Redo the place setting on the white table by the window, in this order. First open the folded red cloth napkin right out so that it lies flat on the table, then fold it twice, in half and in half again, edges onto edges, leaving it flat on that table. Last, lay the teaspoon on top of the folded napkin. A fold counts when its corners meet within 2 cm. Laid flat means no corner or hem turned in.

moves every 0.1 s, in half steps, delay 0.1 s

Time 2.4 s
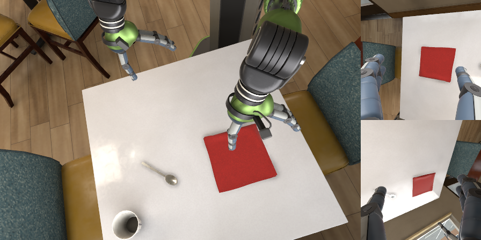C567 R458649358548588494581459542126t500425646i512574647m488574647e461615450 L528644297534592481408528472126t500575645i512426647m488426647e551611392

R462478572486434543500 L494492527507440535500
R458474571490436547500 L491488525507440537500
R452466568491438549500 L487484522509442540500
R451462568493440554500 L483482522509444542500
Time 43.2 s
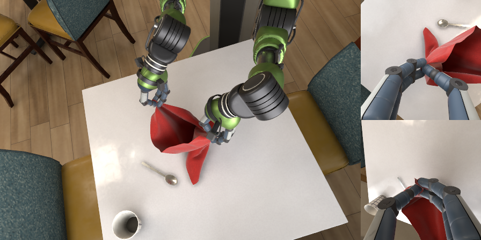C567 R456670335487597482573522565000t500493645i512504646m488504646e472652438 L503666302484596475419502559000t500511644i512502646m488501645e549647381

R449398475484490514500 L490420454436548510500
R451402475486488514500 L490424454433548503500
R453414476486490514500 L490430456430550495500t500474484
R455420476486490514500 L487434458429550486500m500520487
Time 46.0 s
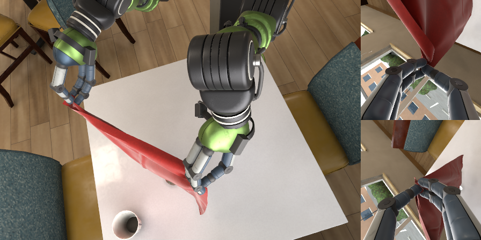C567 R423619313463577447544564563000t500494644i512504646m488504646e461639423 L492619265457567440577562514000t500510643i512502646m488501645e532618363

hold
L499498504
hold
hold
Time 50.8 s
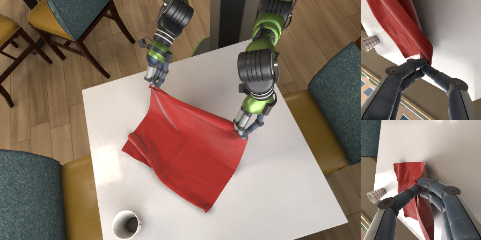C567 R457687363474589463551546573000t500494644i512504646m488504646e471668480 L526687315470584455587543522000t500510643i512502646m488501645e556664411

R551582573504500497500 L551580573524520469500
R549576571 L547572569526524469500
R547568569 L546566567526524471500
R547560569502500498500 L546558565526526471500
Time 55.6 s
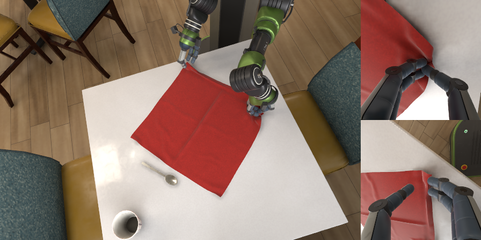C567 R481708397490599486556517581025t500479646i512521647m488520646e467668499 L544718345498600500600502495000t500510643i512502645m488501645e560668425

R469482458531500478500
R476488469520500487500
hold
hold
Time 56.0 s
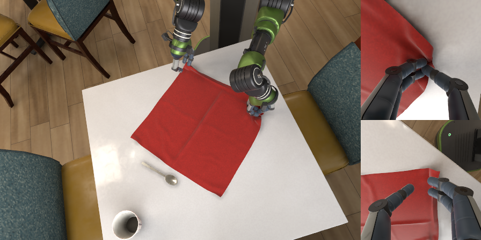C567 R477706391500600500557500582025t500479646i512521647m488520646e470669489 L543718345498600500600502495000t500510643i512502645m488501645e560668425

hold
hold
hold
hold
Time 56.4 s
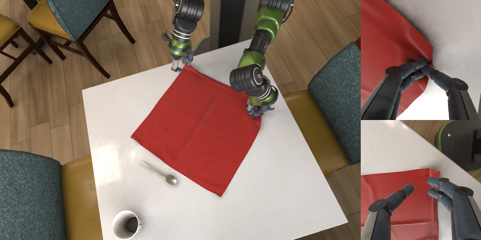C567 R477706391500600500557500582025t500479646i512521647m488520646e470669488 L543718345498600500600502495000t500510643i512502645m488501645e560668425

R496522497504500497500
R493542493509500493500
R491550493509500493500
R495544493507500495500
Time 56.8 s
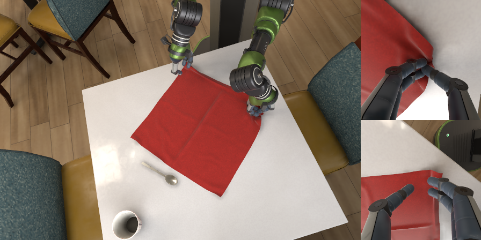C567 R476712390503600504557495582025t500479646i512521647m488520646e470669486 L543718345498600500600502495000t500510643i512502645m488501645e560668425

R498536498
R500530500
R500524502
R500516502
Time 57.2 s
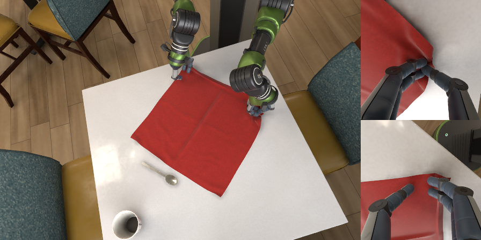C567 R476717390504600506557493582025t500479646i512521647m488520646e470669486 L543718345498600500600502495000t500510643i512502645m488501645e560668425

hold
R501510504
hold
Rt500497501
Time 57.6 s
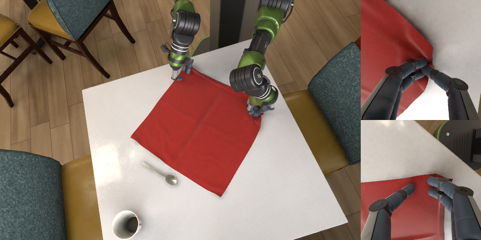C567 R476718389503600504557495582023t500481645i512521647m488520646e470669486 L543718345498600500600502495000t500510643i512502645m488501645e560667425

hold
Rt500492501i500504500m500504500 Lt500476486i500521487m500519488
R505508509t500482501i500512500m500513500 L508504503t500490494i500505495m500503496
R506508513t500470500i500520500m500520500 L516504502t500519503i500472503m500472503
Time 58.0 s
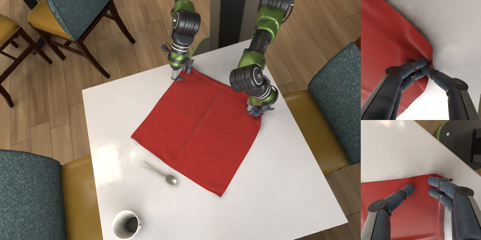C567 R476718390503600504557494582030t500478644i512525647m488524647e470669486 L544718345498600500600502495000t500510643i512501645m488501645e560668425

R508508515t500459498i500525500m500525500 L520504503t500536504i500450502m500456503
R506510513t500459496i500521500m500521500 L518504502t500543503i500452502m500449502
R507510511t500468495 L516508502t500537499i500456497m500456498
R505508509t500482496 L514508500t500531497i500466494m500468495
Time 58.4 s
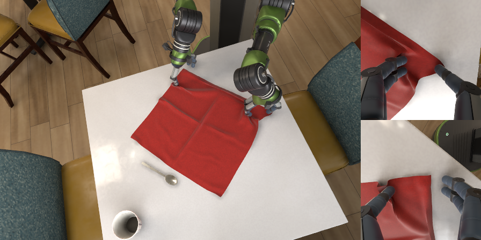C567 R477718391503600504557495582095t500437643i512548647m488548647e470669488 L546718345498600500600502495062t500539646i512460648m488460648e561668425

R507504511t500494499 L516508500t500523497i500480496m500483496
R506502513t500504503i500499500m500499500 L518504500t500516497i500501500m500501500
R506502513t500523506i500492500m500491500 L520502503t500504500i500508503m500506502
R504502513t500534506i500485500m500484500 L518502502t500489502i500513503m500512503
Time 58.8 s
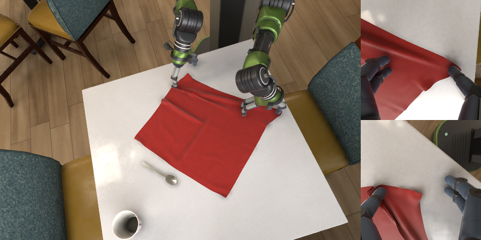C567 R479718393503600504556495582100t500432643i512549647m488549647e470669489 L549718345499600500600501495101t500559644i512441645m488442645e562668426

R504506515t500539502i500480499m500479499 L518502500t500480501i500515502m500514502
R504508517t500505501i500508500m500508500 L516504500t500478500i500515501m500515501
R506510517t500493500m500515500 L516506500
R506510515t500486500 L516506502i500510500m500510500
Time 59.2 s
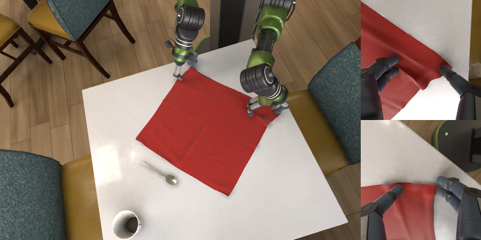C567 R480717394503600503557496582074t500455646i512546647m488545647e470669491 L552718344498600500600502495068t500539645i512455647m488454647e562668426

R504510513t500488499i500506499 L516506502m500508500
R504510513t500490499 L514506502i500507499
R503510510 L512506502m500506499
R501508508 L510504501i500504500
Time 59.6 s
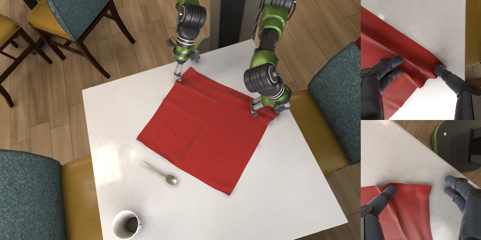C567 R481718396503600503557496582091t500444645i512552647m488552647e469669492 L554718344498600500600502494056t500532644i512461646m488457647e563668427

R499498506 L508494503i500502500
R499480506t500500501 L506476503t500502501i500503500m500504500
R499444504t500502501 L504440503
R500412502t500504501 L502412502t500507501i500499501m500498501
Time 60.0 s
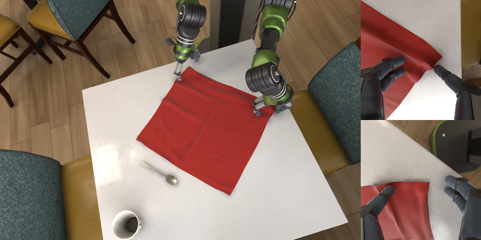C567 R481716396503600505557494582093t500442645i512552647m488552647e469669492 L555716344498600501600502495053t500533645i512463646m488463646e563668427

R501426504t500504500 L500426502t500515501i500489501m500489501
R499460504 L499460504t500518500i500484500m500485500
Rt500502500
hold
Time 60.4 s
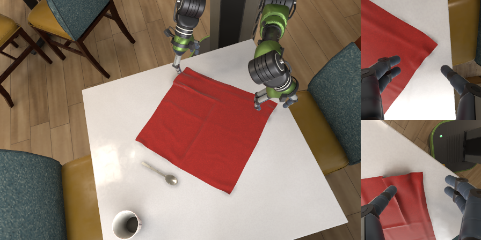C567 R481705397504600505557494582089t500446645i512552647m488552647e470669490 L555705345498600500600502495083t500550646i512451647m488451647e562668426

Lt500503500
Li500499500
R498498500t500504500i500496500m500496500 L498498500496498501500t500495500i500505500m500505500
R490494485t500512500i500488500m500488500 L492490487481484509500t500488500i500512500m500513500
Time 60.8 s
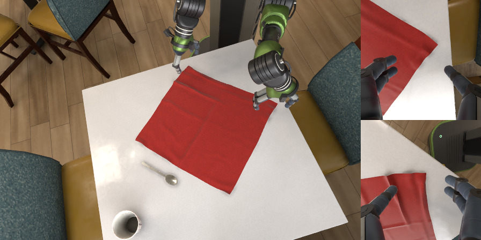C567 R481705396504600505557493582088t500447645i512552647m488552647e470669490 L555705344498600500600502495087t500553645i512448647m488449646e562668426

R478492467498498500500t500512500i500488500 L481482475463468517500t500488500i500512500
R470490454t500512500i500488500m500488500 L475478464454450528500t500488500i500512500m500512500
R468490451t500512500i500488500m500488500 L473476462453438534500t500488500i500512500m500512500
R468490451500498502500t500512500i500488500m500488500 L473478462458430541500t500488500i500512500m500512500
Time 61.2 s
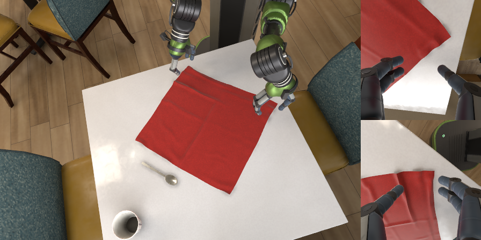C567 R477704390504600505556494582060t500461646i512538647m488538647e471669486 L551702339489597478598514514059t500538646i512462647m488463646e563668428

R470490454t500512500i500488500m500488500 L475484464464426546500t500489500i500512500m500511500
R471492458t500504499i500497499m500496499 L474488466471422549500t500492498i500506499m500506499
R473494460498498500500t500515496i500489497m500488497 L476488467477420551500t500497500i500502500m500502500
R473496462t500503499i500498499m500497499 L476490469485418552500t500494498i500505499m500505499
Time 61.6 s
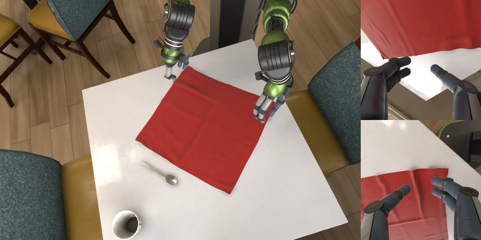C567 R472702382503600505556494583037t500473645i512527646m488527646e471668478 L546699332481585451575545548035t500526645i512474646m488474646e564668431

R475498464t500511497i500491498m500491498 L478490469491418551500t500485495i500512497m500512497
R477496465t500496502i500501502m500502502 L478492471499416552500t500498500i500502500m500502500
R477496465498498502500t500503500i500498500m500498500 L480494471505416551500t500505502m500497501
R477496465t500494502i500503501m500504501 L480494471513416550500i500495502
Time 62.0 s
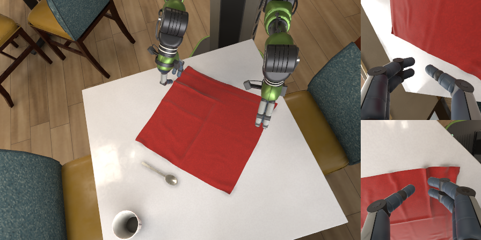C567 R467702375503600505555494583025t500479644i512522646m488521646e471667472 L542698325485576437526564572021t500519643i512480645m488480645e564668429

R476498467i500502501 L478494469520418547500m500497501
R477498465m500503501 L478494467528420546500
R475498464500498500500 L476494467535420543500
R475498462 L477494465543422540500
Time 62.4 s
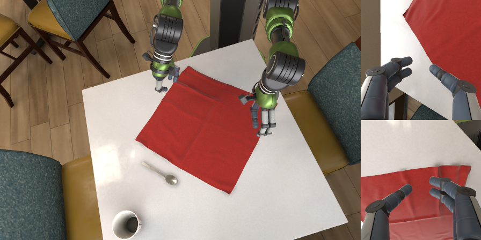C567 R463702367503600504554495584032t500475645i512524647m488524646e470665464 L538697319494582444463551578031t500525645i512476647m488476646e563666418

R473498462 L475494460550424535500
R472498456 L474494456557428528500
R468498451498498500500 L470494452564434519500
R464500449 L467496447566444507500
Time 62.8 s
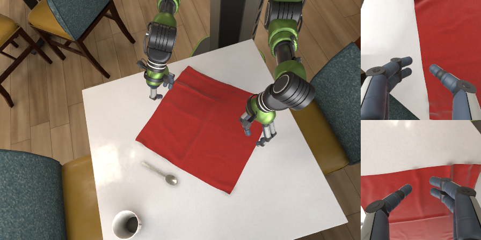C567 R459702361503600505554495584032t500475645i512524647m488524647e469663459 L534697312497594467427521565031t500525645i512476647m488476646e561662405

R463500447498498502500 L467498445563452498500
R463502445498498502500 L465502447545444498500
R461502444 L464506451524426499500
R461506444498498500500 L464510453506412499500
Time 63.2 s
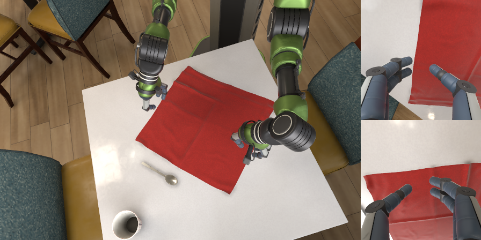C567 R452702350502600504552495585032t500475645i512524647m488524647e467659450 L529698303501600501409501540031t500525645i512476647m488476646e558649382

R461506446 L464514453498406498500
R461510444498498502500 L464518449497404496500
R461512442 L464524449497404496500
R462514440498498502500 L463526447496404497500
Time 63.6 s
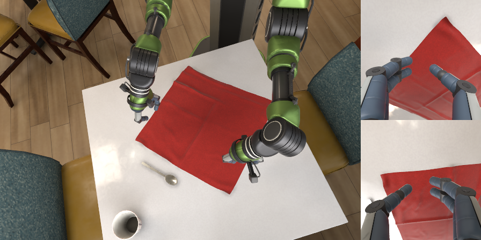C567 R446704340502600504552496586032t500475645i512524647m488524647e464653440 L522701294502600504401502485031t500525645i512476647m488476646e555647379

R460514440498498500500 L463530447494404497500
R459514442 L463530447495402495500
R461514444498498500500 L464528449495408495500
R473508462 L474518466494436497500
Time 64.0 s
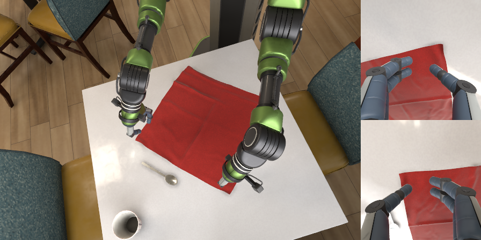C567 R438707328502600504551496586032t500475645i512524647m488524647e459641426 L515707283501600505431505427031t500525645i512476647m488476646e549643376

L488508484
hold
hold
hold
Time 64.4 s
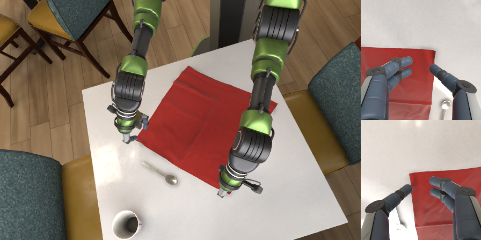C567 R436708325502600503550496586032t500475645i512524647m488524647e458638423 L514708280501600504442504419031t500525645i512476647m488476646e548642375

hold
hold
R497500504
hold
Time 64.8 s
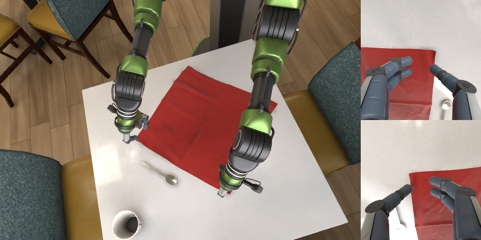C567 R436708325502600503550496586032t500475645i512524647m488524647e458638423 L514708280502600503442504419031t500525645i512476647m488476646e548642376

hold
hold
R507520505498502500500 L502520502498498500500
R515540506498502502500 L502542500
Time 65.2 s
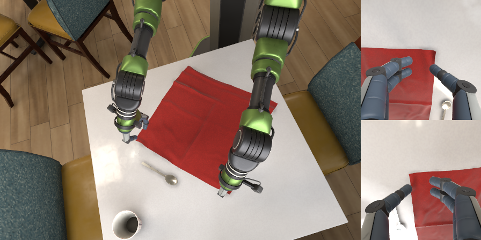C567 R436708325502600503550497586032t500475645i512524647m488524647e458638423 L514708280502600503442503419031t500525645i512476647m488476646e548642376

R515550508498502502500 L502550500
R509542505 L500542500498500500500
R503532504 L500530502
R501522504 L499522504
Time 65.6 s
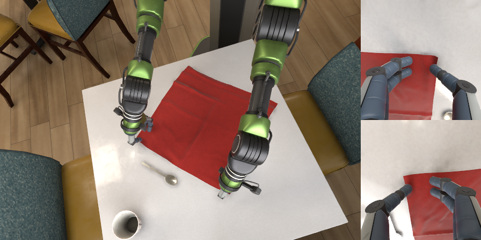C567 R439716326501600502551498586032t500475645i512524647m488524647e459638423 L514716280502600503443503418031t500525645i512476647m488476646e547641374

hold
Lt500501501
Rt500499501 L501506504
Rt500499501
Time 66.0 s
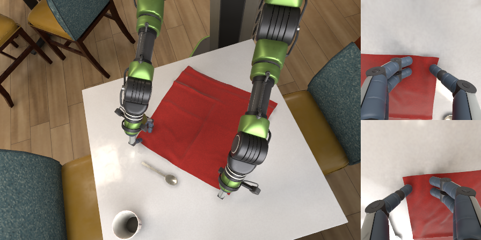C567 R439718325501600501551499586032t500476645i512524647m488524647e459637422 L514718280501600501443502418031t500524645i512476647m488476646e547640374

Lt500502501
Rt500503501i500496500m500496500 Lt500498501i500504500m500504500
Rt500504501i500495500m500495500 Lt500496501i500505500m500505500
Rt500504500i500495500m500495500 Li500505500
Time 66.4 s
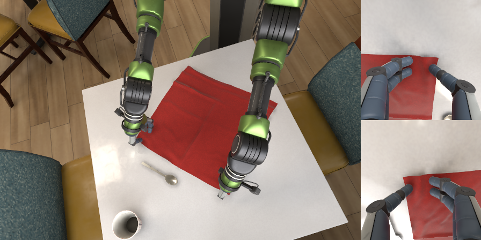C567 R439718325501600501551499586027t500478645i512521647m488522647e459637422 L514718279501600501443502418026t500522645i512479647m488479646e547640374

Rt500505500i500495500m500495500 Lt500495500i500505500m500505500
Rt500505500i500495500m500495500 Lt500495500i500505500m500505500
Ri500495500m500495500 Lt500495500i500505500m500505500
Rt500504500i500495500m500495500 Lt500496500i500505500m500505500
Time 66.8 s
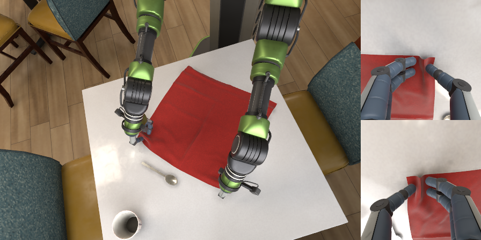C567 R439718325501600501551499586016t500483645i512516647m488517647e459637422 L514718279501600501443502418016t500516645i512484647m488484647e547640374

Rt500504500i500495500m500495500 Lt500496500i500505500m500505500
Ri500495500m500495500 Lt500497501i500505500m500505500
Rt500503501i500496500m500495500 Lt500497501i500505500m500505500
Rt500503501i500496500m500495500 Lt500497501i500505500m500505500
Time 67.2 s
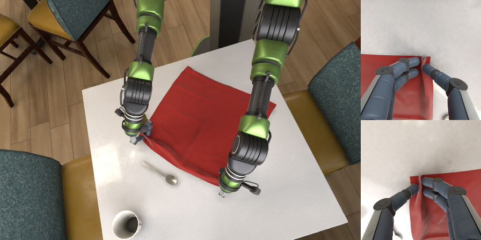C567 R439718325501600501551498586005t500488645i512510646m488510646e459637422 L514718279501600501443502418003t500511645i512490646m488490647e547640373

Rt500503500i500496500m500495500 Lt500496500i500505500m500505500
Rt500504500i500496500m500495500 Lt500496500i500505500m500505500
Ri500496500m500495500 Lt500496500i500505500m500505500
Rt500503500i500496500m500495500 Li500505500m500505500
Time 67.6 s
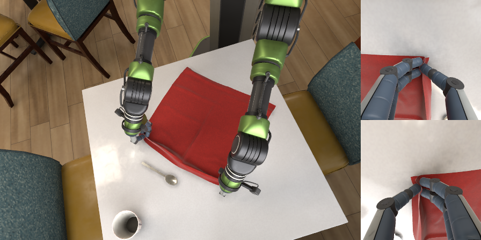C567 R439718325501600501551499586000t500492645i512506647m488505647e459637422 L514718279501600502443502418000t500507645i512495647m488494647e547640373

Rt500499500i500495500m500495500 Lt500499499i500502499m500502499
R499508506t500501500i500497500m500498500 Lt500493497i500506497m500506497
Rt500506498i500495498m500495498 Lt500487494i500511495m500511495
Rt500513494i500492495m500491495 Lt500484492i500513494m500513494
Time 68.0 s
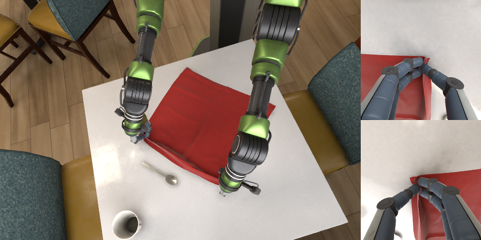C567 R439717325501600501551498586000t500491646i512504647m488503647e459637422 L514718280502600502443502418000t500507645i512496647m488495647e547640373

Rt500516492i500488494m500488494
Rm500488494
hold
Ri500489495
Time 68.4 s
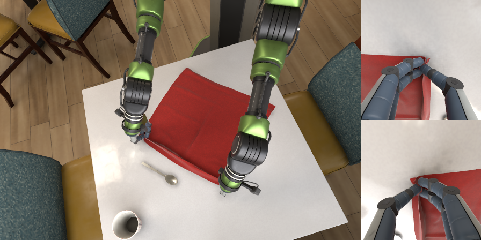C567 R439718325501600501551498586000t500492645i512504646m488503647e459636422 L514718280502600502443502418000t500506645i512496647m488496647e547640373

hold
hold
hold
hold
